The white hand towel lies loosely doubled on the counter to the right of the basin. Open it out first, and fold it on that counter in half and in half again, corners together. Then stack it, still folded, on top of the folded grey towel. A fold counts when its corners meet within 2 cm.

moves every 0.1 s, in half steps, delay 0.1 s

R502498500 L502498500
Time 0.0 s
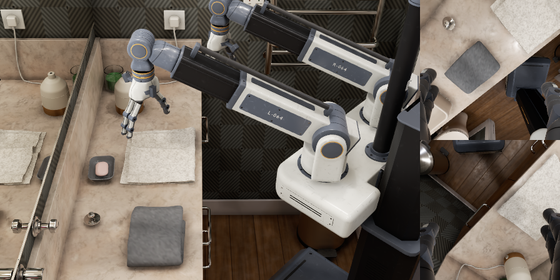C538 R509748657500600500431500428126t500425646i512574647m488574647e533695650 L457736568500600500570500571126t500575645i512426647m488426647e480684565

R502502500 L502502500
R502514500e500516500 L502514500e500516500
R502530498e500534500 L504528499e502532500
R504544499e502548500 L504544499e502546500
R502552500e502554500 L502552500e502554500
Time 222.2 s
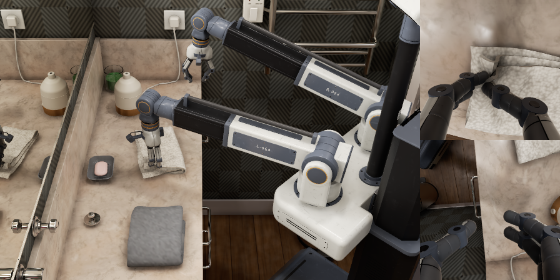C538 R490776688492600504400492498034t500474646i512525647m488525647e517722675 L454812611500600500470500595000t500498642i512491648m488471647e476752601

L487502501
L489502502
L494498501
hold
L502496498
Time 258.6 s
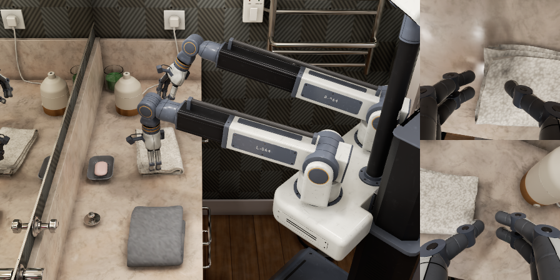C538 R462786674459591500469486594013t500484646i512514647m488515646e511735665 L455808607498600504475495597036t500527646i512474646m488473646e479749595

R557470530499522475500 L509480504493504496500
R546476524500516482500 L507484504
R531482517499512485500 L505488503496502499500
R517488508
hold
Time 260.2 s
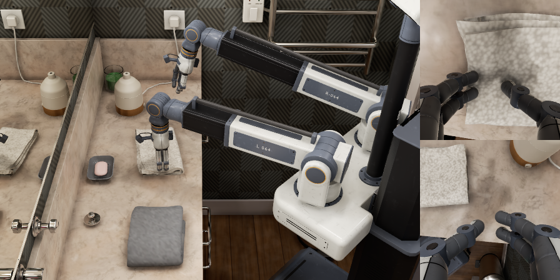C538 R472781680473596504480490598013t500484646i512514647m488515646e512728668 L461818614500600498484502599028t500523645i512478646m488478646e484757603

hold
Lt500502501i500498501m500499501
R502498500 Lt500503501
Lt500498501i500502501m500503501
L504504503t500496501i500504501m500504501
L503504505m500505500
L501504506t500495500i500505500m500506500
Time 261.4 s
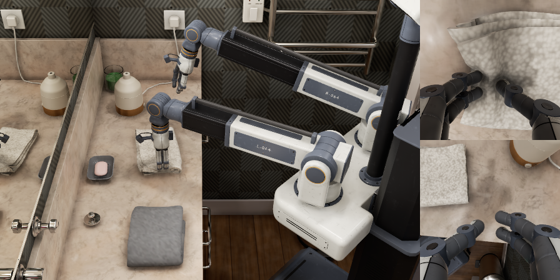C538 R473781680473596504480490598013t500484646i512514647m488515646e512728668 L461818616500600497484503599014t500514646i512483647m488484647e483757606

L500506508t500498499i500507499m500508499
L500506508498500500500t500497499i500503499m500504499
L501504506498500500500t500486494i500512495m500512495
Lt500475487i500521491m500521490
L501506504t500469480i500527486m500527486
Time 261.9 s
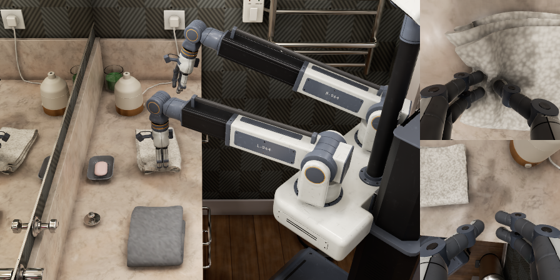C538 R472781680473596504480490598013t500484646i512514647m488515646e512728668 L461818617500600495484505599006t500510645i512486647m488488647e483757608

L502504502t500473482i500524488m500524487
Li500524488m500523488
Lt500475484
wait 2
L501480504
L500456508504500501500
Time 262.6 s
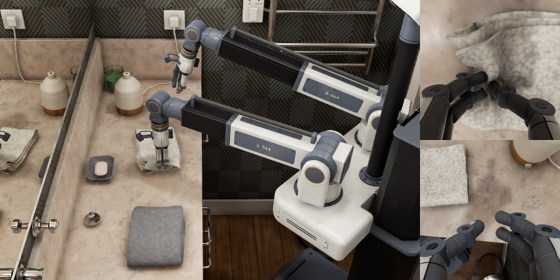C538 R472781680473596504480490598013t500484646i512514647m488515646e512728668 L461818617500600495484505599000t500506643i512488646m488490646e483757608

L501426513506500501500
L502404511506500501500
L504392503506500501500
L502390488504502501500
L502390470
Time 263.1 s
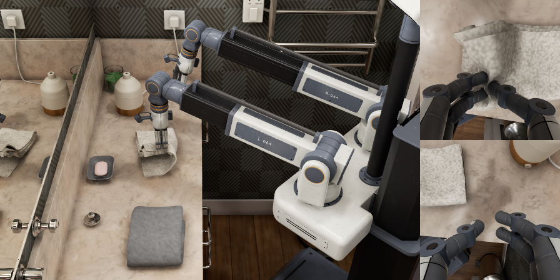C538 R472781680473596504480490598013t500484646i512514647m488515646e512728668 L461794619499600500485500599000t500506643i512489646m488491646e483737607

L502390460502502502500
L504394454502502502500
L504396454502504502500
L504396452
L505400446500504502500
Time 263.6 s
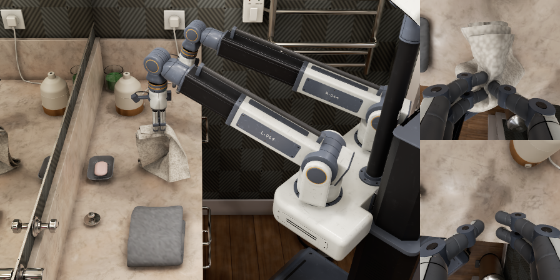C538 R472781680473596504480490598013t500484646i512514647m488515646e512728668 L461768608497600501488498599000t500506643i512489646m488491646e484715597

L505416429499504504500
L504436411499506506500
L505456399499508506500
L504468395498510508500
L505474399498508508500
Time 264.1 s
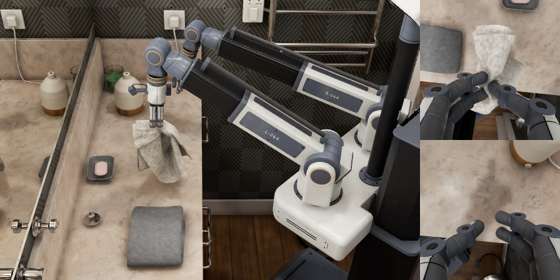C538 R472781680473596504480490598013t500484646i512514647m488515646e512728668 L461753585492600501494498600000t500506643i512490646m488491646e487703579

L505478409498508508500
L505482429499506506500
L504486452499504504500
L503492476
hold
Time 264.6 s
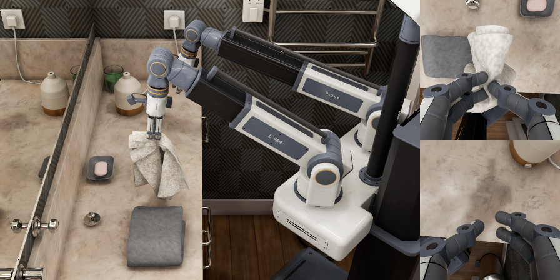C538 R472781680473596504480490598013t500484646i512514647m488515646e512728668 L461749569488599502498498600000t500506643i512490646m488491646e490701565

hold
hold
hold
hold
hold
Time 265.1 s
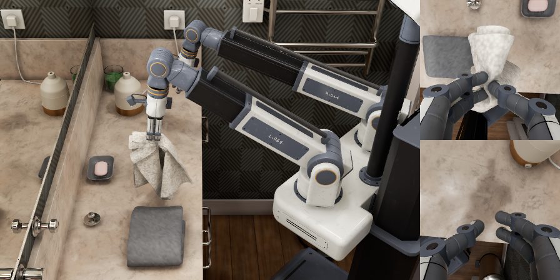C538 R472781680473596504480490598013t500484646i512514647m488515646e512728668 L461749569488599501498498600000t500506643i512490646m488491645e490701565

hold
hold
hold
hold
hold
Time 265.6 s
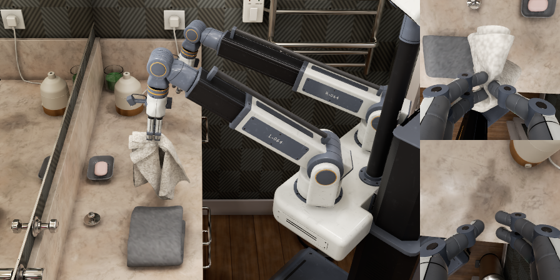C538 R472781680473596504480490598013t500484646i512514647m488515646e512728668 L461749569488599501498498600000t500506643i512490646m488491645e490701565

hold
hold
hold
hold
hold
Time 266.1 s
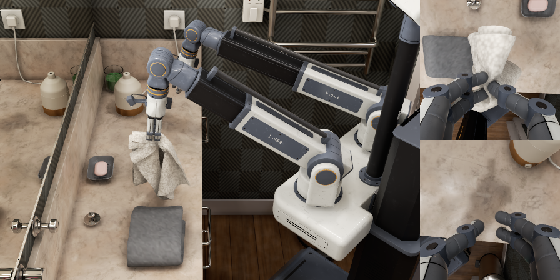C538 R472781680473596504480490598013t500484646i512514647m488515646e512728668 L461749569488599501498498600000t500506643i512490646m488491645e490701565

hold
hold
hold
hold
hold
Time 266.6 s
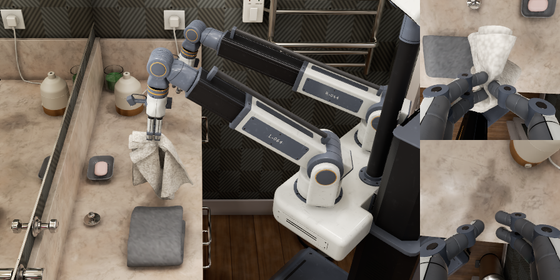C538 R472781680473596504480490598013t500484646i512514647m488515646e512728668 L461749569488599501498498600000t500506643i512490646m488491645e490701565

hold
hold
hold
hold
hold
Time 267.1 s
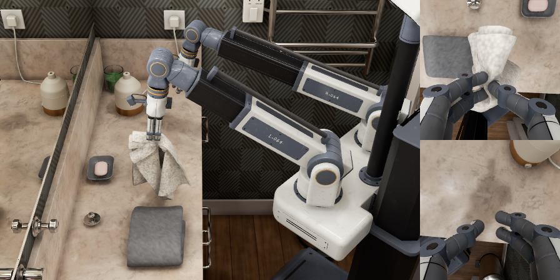C538 R472781680473596504480490598013t500484646i512514647m488515646e512728668 L461749569488599501498498600000t500506643i512490646m488491645e490701565

hold
hold
hold
hold
hold
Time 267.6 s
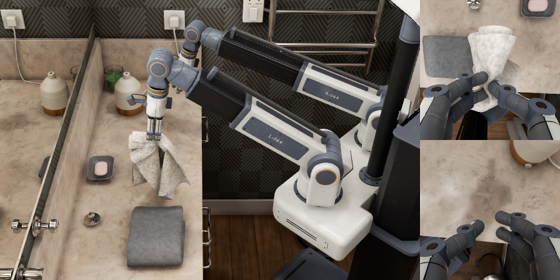C538 R472781680473596504480490598013t500484646i512514647m488515646e512728668 L461749569488599501498498600000t500506643i512490646m488491645e490701565

hold
hold
hold
hold
hold
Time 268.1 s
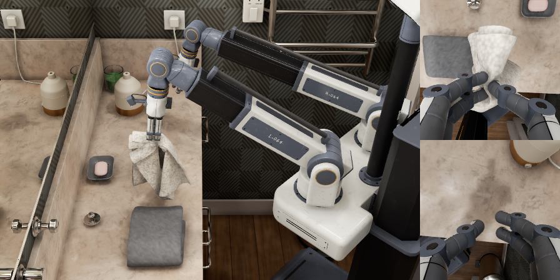C538 R472781680473596504480490598013t500484646i512514647m488515646e512728668 L461749569488599501498498600000t500506643i512490646m488491645e490701565

hold
hold
hold
hold
hold
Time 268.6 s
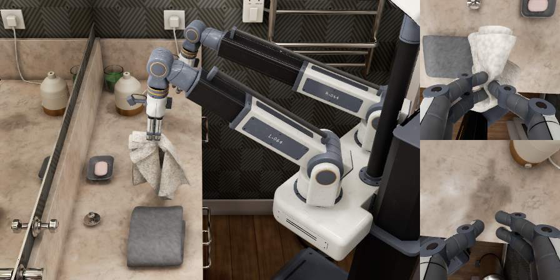C538 R472781680473596504480490598013t500484646i512514647m488515646e512728668 L461749569488599501498498600000t500506643i512490646m488491645e490701565

R511498498498500508500t500494500i500506500m500506500 L498492518
R519500498495500515500t500486500i500514500m500514500 L491488541
R527504498491500525500t500478500i500522500m500521500 L484486564500500498500
R531504498488502530500t500482500i500519500m500519500 L482484578
R536504495487502534500 L480482586503500496500
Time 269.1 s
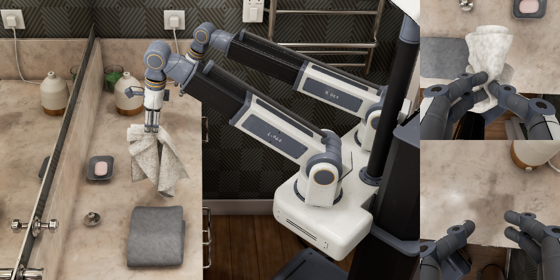C538 R476782679459591499482493598049t500466646i512532647m488532647e524732670 L458747581489599501498498600000t500506643i512490646m488491645e486699575

R538504496487502534500 L479482590
R536506495486500536500 L479482590502500498500
R534506495486500536500 L479482590502500498500
R531506488486498536500 L481484592504502501500
R525506481489498534500 L480488594505502503500
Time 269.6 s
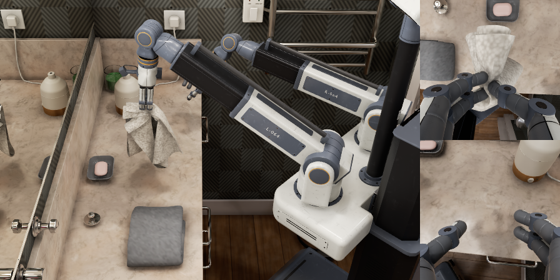C538 R484783677433573489483499599059t500462646i512538647m488538647e547743671 L452743605491600503499497600000t500506643i512490645m488491645e478694594

R519506475491496535500 L482492594507500508500
R515506468491494535500 L484496595509500508500
R511506466490492537500 L486496595510500510500
R509506465492492537500 L486496595510500510500
R509508465492494537500 L486496597510500510500
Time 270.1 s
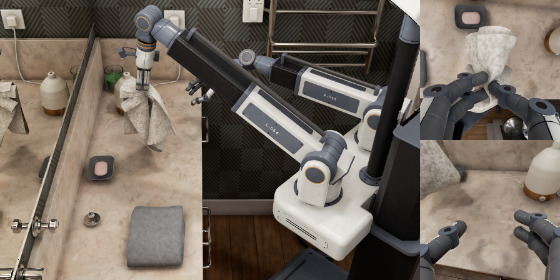C538 R486785670416550481479501598059t500462646i512538647m488538647e559754669 L448743627485598509499491600000t500506643i512490645m488491645e477694609

R510508463491494535500 L484498595510502510500
R509506465491494533500 L485498589508502510500
R509504469494494529500 L488496577508500510500
R507504477495494523500 L492496560507500508500
R506502483496496518500 L495496542505500505500
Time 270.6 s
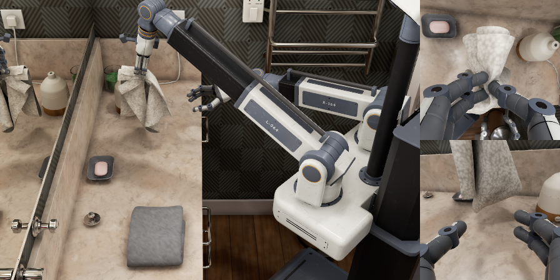C538 R488787661406521474473500596059t500462646i512538647m488538647e567771664 L444743652477596516500484599000t500506643i512490645m488492645e476695628

L498496520
L501496506502500502500
hold
hold
hold
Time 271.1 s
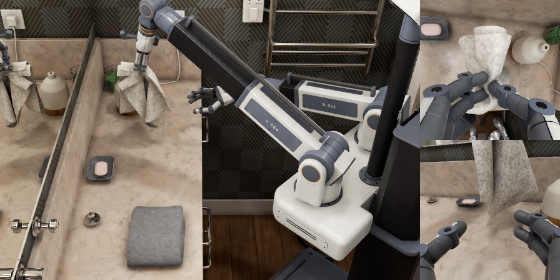C538 R488787660405517473473500596059t500462646i512538647m488538646e568773664 L443743654476596517501483599000t500506643i512490645m488492645e476695631

hold
hold
hold
hold
hold
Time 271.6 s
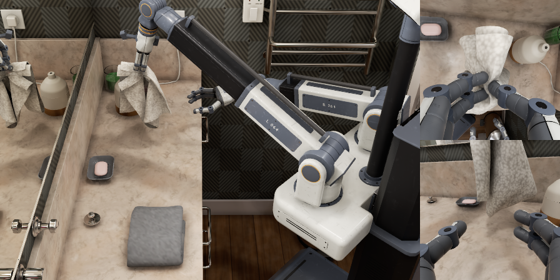C538 R488787660405517473473500596059t500462646i512538647m488538646e568773664 L443743654476596517501483599000t500506643i512490645m488492645e476695630

hold
hold
hold
hold
hold
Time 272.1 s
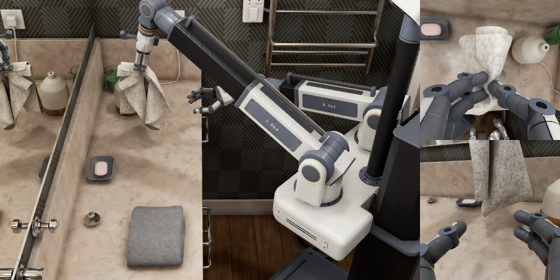C538 R488787660405517473473500596059t500462646i512538647m488538647e568773664 L443743654476596517501483599000t500506643i512490645m488492645e476695630

hold
hold
hold
hold
hold
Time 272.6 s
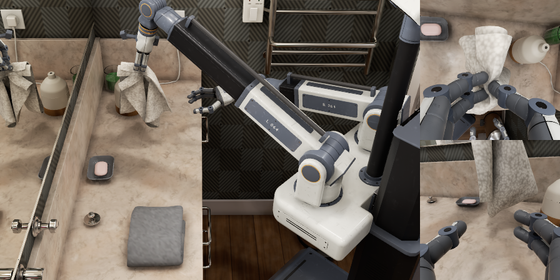C538 R488787660405517473473500596059t500462646i512538647m488538646e568773664 L443743654476596517501483599000t500506643i512490645m488492645e476695630

hold
hold
hold
hold
hold
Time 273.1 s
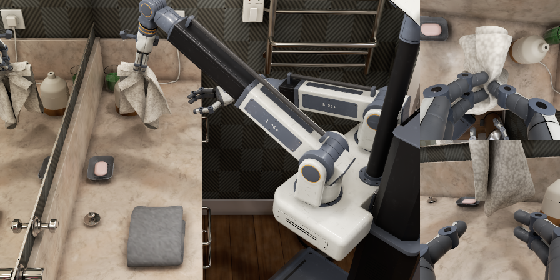C538 R488787660405517473473500596059t500462646i512538647m488538646e568773664 L443743654476596517501483599000t500506643i512490645m488492645e476695630

hold
hold
hold
hold
hold
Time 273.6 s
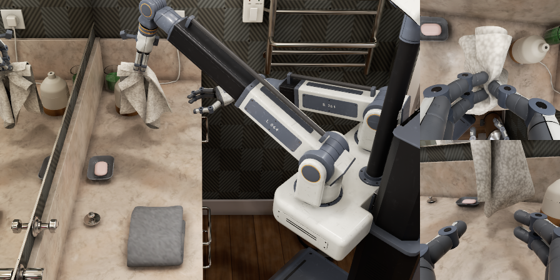C538 R488787660405517473473500596059t500462646i512538647m488538647e568773664 L443743654476596517501483599000t500506643i512490645m488492645e476695630

hold
hold
hold
hold
hold
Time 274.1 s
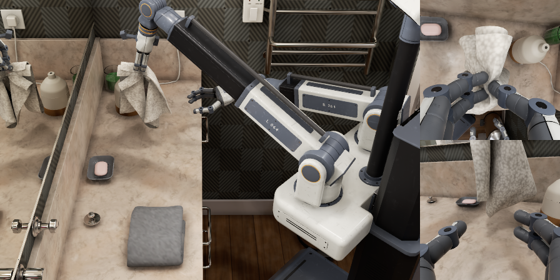C538 R488787660405517473473500596059t500462646i512538647m488538647e568773664 L443743654476596517501483599000t500506643i512490645m488492645e476695630

hold
hold
hold
hold
hold
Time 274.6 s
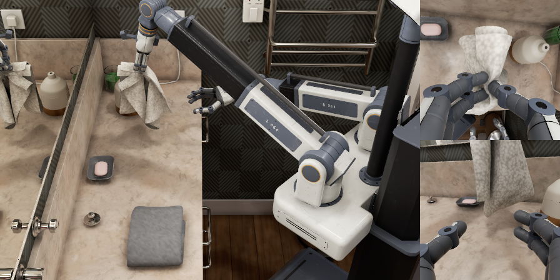C538 R488787660405517473473500596059t500462646i512538647m488538647e568773664 L443743654476596517501483599000t500506643i512490645m488492645e476695630

hold
hold
hold
hold
hold
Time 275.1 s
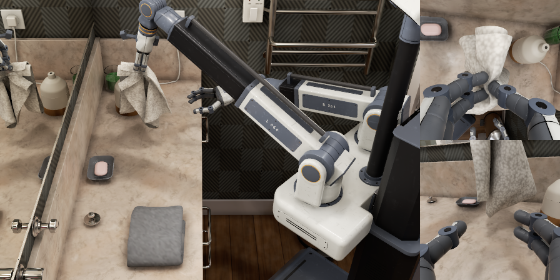C538 R488787660405517473473500596059t500462646i512538647m488538647e568773664 L443743654476596517501483599000t500506643i512490645m488492645e476695630

hold
hold
hold
hold
hold
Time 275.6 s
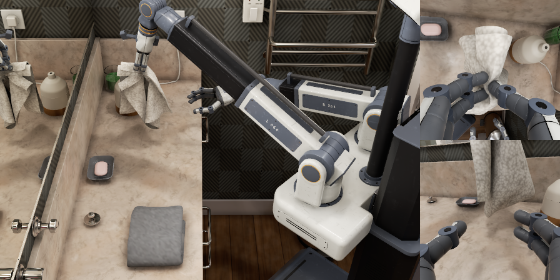C538 R488787660405517473473500596059t500462646i512538647m488538647e568773664 L443743654476596517501483599000t500506643i512490645m488492645e476695630

hold
hold
hold
hold
hold
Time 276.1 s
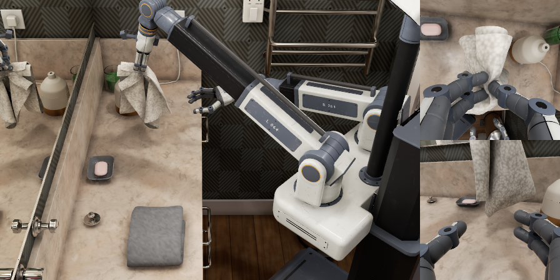C538 R488787660405517473473500596059t500462646i512538647m488538647e568773664 L443743654476596517501483599000t500506643i512490645m488492645e476695630

hold
hold
hold
hold
hold
hold
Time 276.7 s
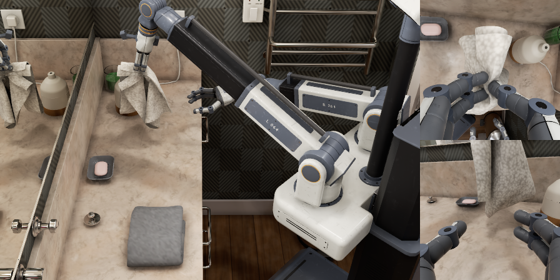C538 R488787660405517473473500596059t500462646i512538647m488538647e568773664 L443743654476596517501483599000t500506643i512490645m488492645e476695630

hold
hold
hold
hold
hold
hold
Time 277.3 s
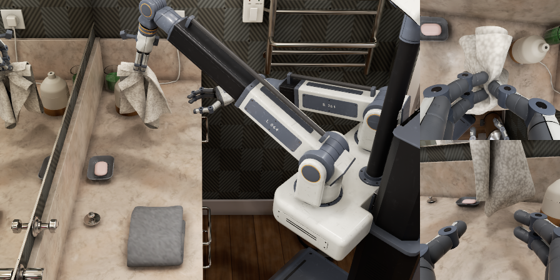C538 R488787660405517473473500596059t500462646i512538647m488538646e568773664 L443743654476596517501483599000t500506643i512490645m488492645e476695630

hold
hold
hold
R481494492500512502500t500502500i500498500m500498500
R462492486499524504500t500510500i500490500m500490500
R451492479499534504500t500504499i500497500m500497500
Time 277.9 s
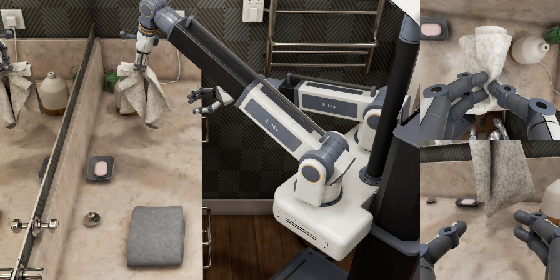C538 R485786660404517478478500598057t500462646i512537647m488537647e565773659 L443743654476596517501483599000t500506643i512490645m488492645e476695630

R449494481501536504500t500515496i500489498m500489498
R450496483501532504500t500505500i500495500m500495500
R453498488500524502500
R456500495500516502500t500500501
R457500499t500514496i500489498m500489498
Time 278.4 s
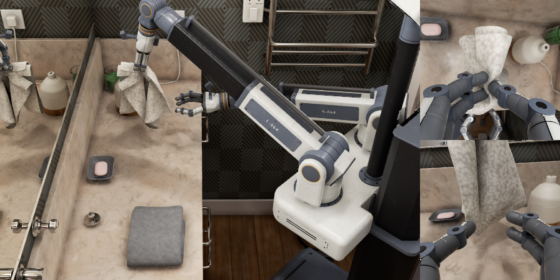C538 R472786657401514503503500600037t500473645i512528646m488528646e555774646 L443743654476596517501483599000t500506643i512490645m488492645e476695631

R461502500500506500500t500500501i500499500m500498500
R467502499t500497501
R482500498i500504501
hold
Rt500499500
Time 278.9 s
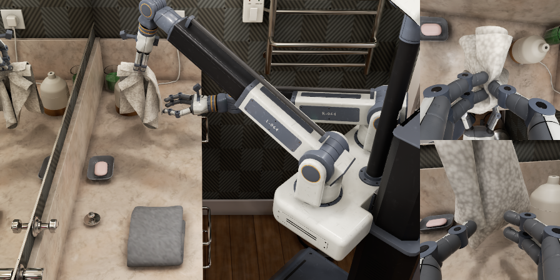C538 R464787657401514507507500600035t500473646i512526646m488525646e548775645 L443743654476596517501483599000t500506643i512490645m488492645e476695630

hold
hold
hold
hold
R524492495500504500500 L503496495502490498500
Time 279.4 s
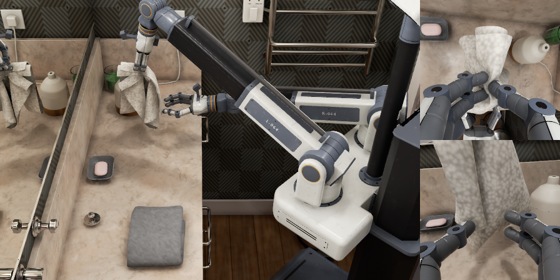C538 R464787657401514507507500600035t500473646i512526646m488525646e549775645 L443743654476596517501483599000t500506643i512490645m488492645e476695630

R546488487500508500500 L504496491503480496500
R563484481500510500500 L503496486505472495500
R563484481500512500500 L503496484506466493500
R548484484500512502500 L502496482506462491500
R532490486500512500500 L502496480506462491500
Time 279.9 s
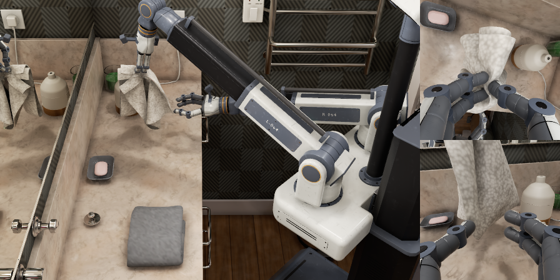C538 R477784653402514515516500599035t500473646i512526646m488525646e561772638 L443743651477596515475480595000t500506643i512491645m488491645e476694629

R519496488500512498500 L502496480508462493500
R515492487502512500500 L504496480506462493500
R513488486502510502500 L504496480506462493500
R513490486500510502500 L502496480506462491500
R512492490500510502500 L502496482506466493500
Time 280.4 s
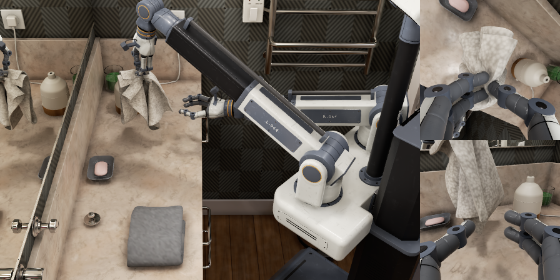C538 R481783650404514525525500597035t500473646i512526646m488525646e564771631 L443743646480597513443478579000t500506643i512491645m488491645e475694626

R512494492500508500500 L503496486503472495500
R507496495500506500500 L504496493503484496500
L503496496
R502498498 L502496498500498500500
hold
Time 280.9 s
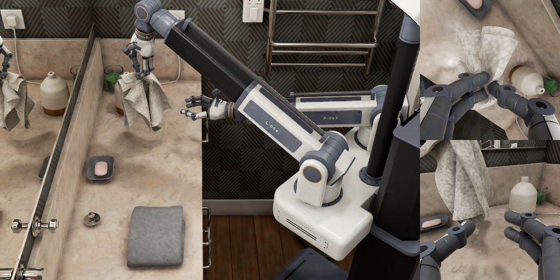C538 R482782649405514529530500596035t500473646i512526646m488525646e565770628 L443743644481597512433478571000t500505643i512491645m488491645e474694624

hold
hold
hold
hold
hold
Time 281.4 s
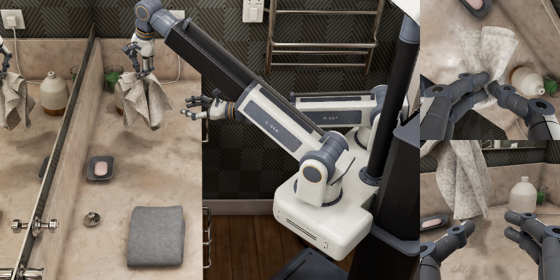C538 R482782649405514529530500596035t500473646i512526646m488525646e565770628 L443743644481597512433478571000t500505643i512491645m488491645e474694625

hold
hold
hold
hold
hold
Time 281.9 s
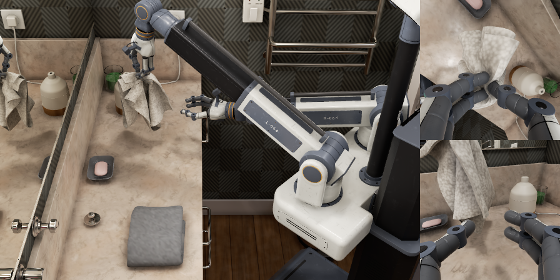C538 R482782649405514529530500596035t500473646i512526646m488525646e565770628 L443743644481597512433478571000t500505643i512491645m488491645e474694625

hold
hold
hold
hold
hold
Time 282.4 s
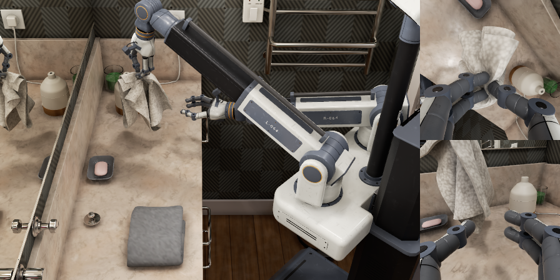C538 R482782649405514529530500596035t500473646i512526646m488525646e565770628 L443743644481597512433478571000t500505643i512491645m488491645e474694625

hold
hold
hold
hold
hold
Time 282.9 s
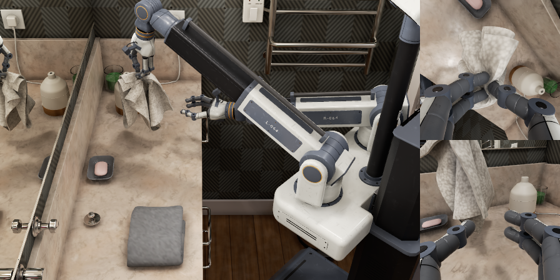C538 R482782649405514529530500596035t500473646i512526646m488525646e565770628 L443743644481597512433478571000t500505643i512491645m488491645e474694625

hold
hold
hold
hold
hold
